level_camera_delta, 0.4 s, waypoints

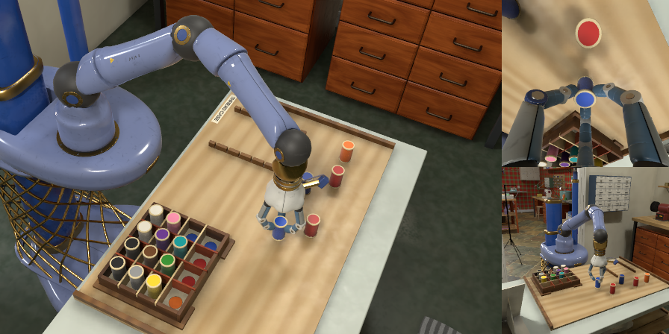R 132 1089 789, 0 100 0, -16 0 -99, 27, tips 0 -22 145, 18 11 145, -18 11 145. Base. Camera 1172, 4 75 66, 100 -6 0

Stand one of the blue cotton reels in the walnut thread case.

R446439497500500500485t500521489i474485483m526484483 B500500500
